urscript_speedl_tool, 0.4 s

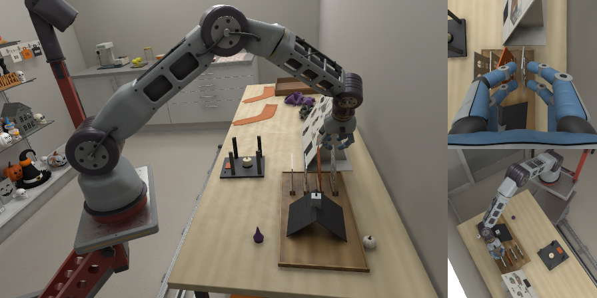R 321 495 908, 6 87 49, 99 2 -16, 15, tips 18 -16 147, 18 16 147, -18 16 147, -18 -16 147. Base. Camera 702, -6 46 89, 99 12 0

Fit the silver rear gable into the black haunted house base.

speedl(in_tool([-0.010, 0.000, 0.025, 0.01, 0.02, 0.00]), a=5)
rq_move(224)
set_thumb([0.000, 0.000, 0.000])
set_index([0.000, 0.000, 0.000])
set_middle([0.000, 0.000, 0.000])
set_ring([0.000, 0.000, 0.000])
set_base([0.000, 0.000, 0.000])
